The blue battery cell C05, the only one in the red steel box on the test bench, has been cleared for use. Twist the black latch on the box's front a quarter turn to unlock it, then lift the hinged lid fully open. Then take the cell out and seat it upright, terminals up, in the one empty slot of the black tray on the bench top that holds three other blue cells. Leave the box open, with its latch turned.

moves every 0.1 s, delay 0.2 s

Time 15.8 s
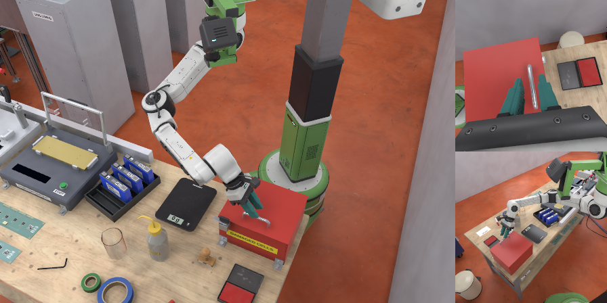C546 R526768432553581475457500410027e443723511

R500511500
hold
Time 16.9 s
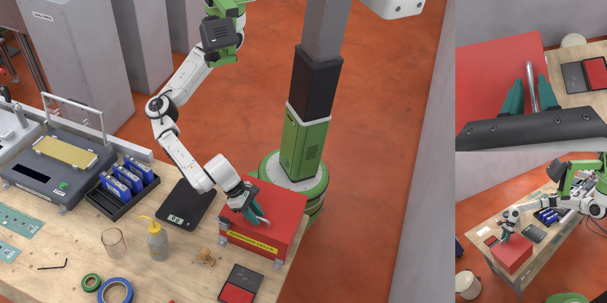C546 R527775432554580474457500410027e443726512

hold
hold
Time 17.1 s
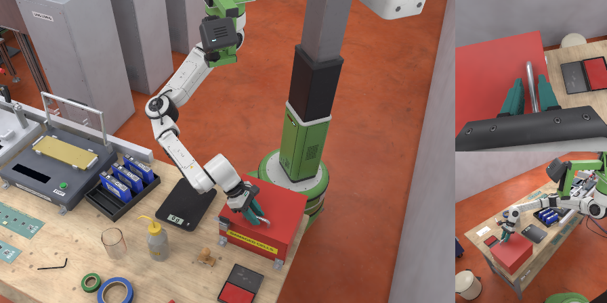C546 R527775432554580474457500410021e443726512

R500500501500500500500
hold
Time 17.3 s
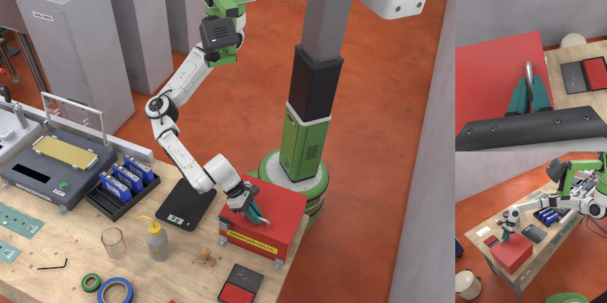C546 R527775432554580474457500410010e443726512

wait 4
R501491504499500500500
R502480508498500501500
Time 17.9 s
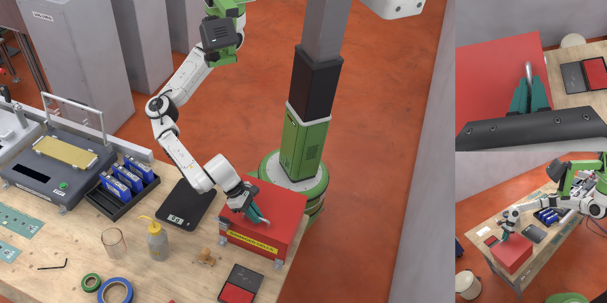C546 R527775432554580474457500410010e443726512

R505467513497500501500
R507460518497500501500
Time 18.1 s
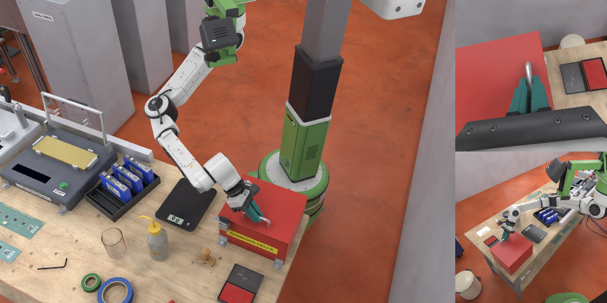C546 R527772432553580472457498410010e442724512

R510458524497500501500
R512459528497500502500
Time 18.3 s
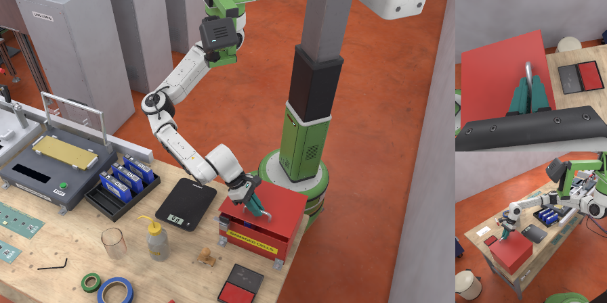C546 R528763435552580470457494410010e439719512

R514462533497500502500e491479501
R516466536497500502500e492480501
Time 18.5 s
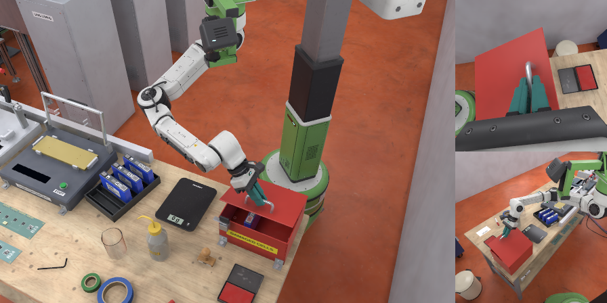C546 R530754440551579467457491410010e437713512

R517471539497499502504
R519476542497500502490
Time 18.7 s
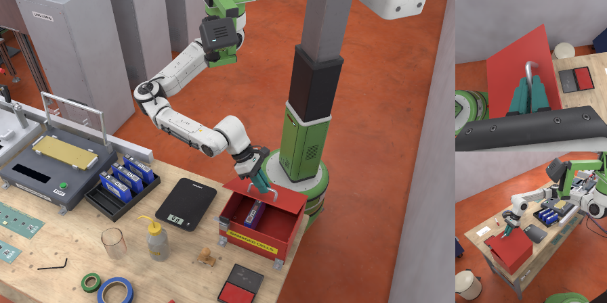C546 R533747446550579464457487411010e435709512

R520481544497499502500
R520486545498499502500
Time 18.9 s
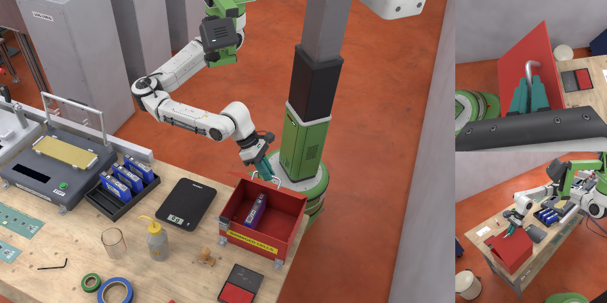C546 R537741455549578461456483411010e434704512

R520491544498499502504
R519495542497499503500
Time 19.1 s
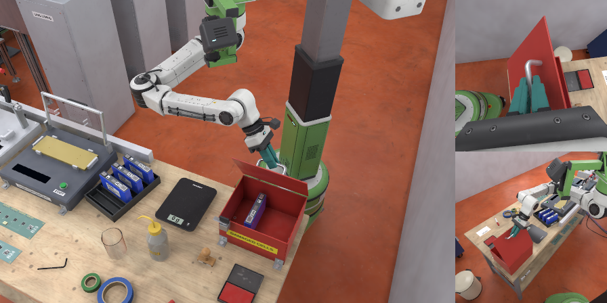C546 R541737464548578459457481412010e434701511

R516499536497499502500
R513501529498499502500
